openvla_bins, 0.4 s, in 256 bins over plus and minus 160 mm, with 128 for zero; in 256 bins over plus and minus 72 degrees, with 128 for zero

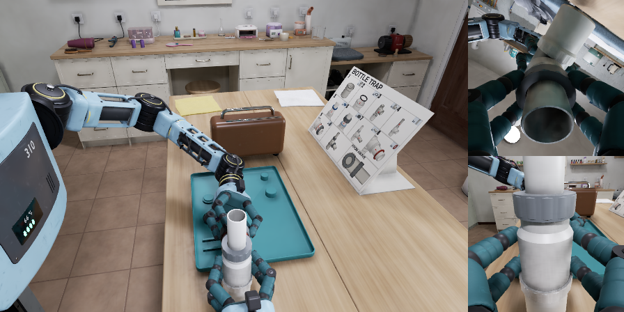R 6 202 542, -17 -54 82, 99 -9 14, 46, tips 19 -32 131, 19 31 131, -19 31 131, -19 -32 131. L 1 158 612, 6 55 -83, 87 39 32, 41, tips 19 28 130, 19 -29 131, -19 -29 130, -19 29 130. Base. Camera 608, -1 -83 -55

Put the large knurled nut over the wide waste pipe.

128 128 128 128 128 128 73 128 128 128 128 128 128 128 128 128 128 128 128 128 129 125 132 164 74 58 128 128 128 129 129 128 129 129 128 129 128 128 128 128 128
